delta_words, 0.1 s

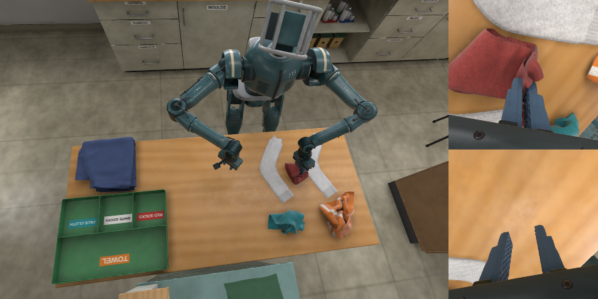R 114 1162 400, 0 100 0, -79 0 61, 30. L 526 1247 407, 22 91 -35, 48 -41 -78, 5. Base. Camera 1323, 7 92 38, 100 -8 0

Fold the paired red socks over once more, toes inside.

R right 0 L left 7 down 13 away 13 tipnear 5 tipright 3 close 5 B500500500
